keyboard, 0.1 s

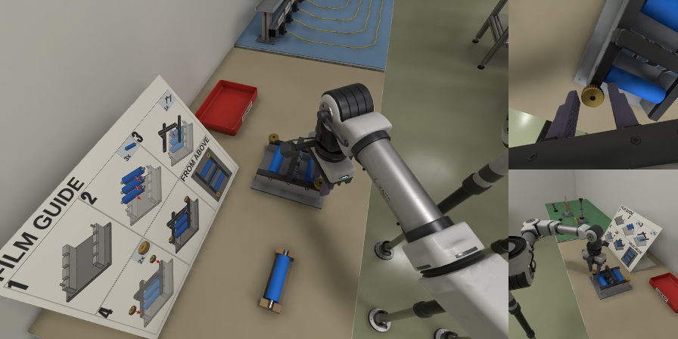R 132 504 305, 0 100 0, -30 0 96, 37. Base. Camera 576, -3 82 56, 100 4 0

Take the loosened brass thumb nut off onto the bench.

> e11
